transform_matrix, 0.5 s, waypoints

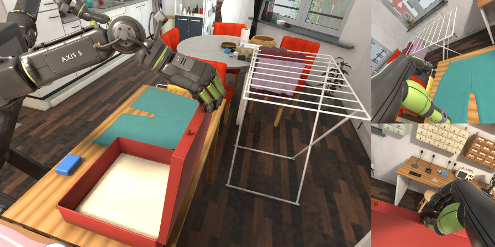R 726 -436 462, 39 17 -91, 81 -52 26, 19, tips 15 31 125, 21 64 125, 4 65 125, -12 65 122, -28 66 109. L 418 190 428, 25 0 -97, -97 0 -25, 96, tips 15 12 123, 21 -106 124, 4 -106 125, -13 -107 122, -28 -104 102. Base. Camera 598 -884 724, 14 80 -59, 99 -15 3
right matrix: 0.430 0.814 0.391 0.726 0.837 -0.522 0.167 -0.436 0.340 0.256 -0.905 0.462; gripper: 0.019; thumb: 0.015 0.031 0.125; index: 0.021 0.064 0.125; middle: 0.004 0.065 0.125; ring: -0.012 0.065 0.122; little: -0.028 0.066 0.109
left matrix: 0.002 -0.967 0.253 0.418 -1.000 -0.003 -0.004 0.190 0.005 -0.253 -0.967 0.428; gripper: 0.096; thumb: 0.015 0.012 0.123; index: 0.021 -0.106 0.124; middle: 0.004 -0.106 0.125; ring: -0.013 -0.107 0.122; little: -0.028 -0.104 0.102
base: 0.000 0.000 0.000

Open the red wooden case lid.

right matrix: 0.431 0.813 0.392 0.730 0.836 -0.523 0.165 -0.438 0.339 0.257 -0.905 0.461; gripper: 0.025; thumb: 0.015 0.024 0.124; index: 0.021 0.067 0.125; middle: 0.004 0.068 0.125; ring: -0.012 0.068 0.122; little: -0.028 0.069 0.109
left matrix: 0.002 -0.967 0.254 0.418 -1.000 -0.004 -0.008 0.190 0.008 -0.254 -0.967 0.428
base: 0.000 0.000 0.001
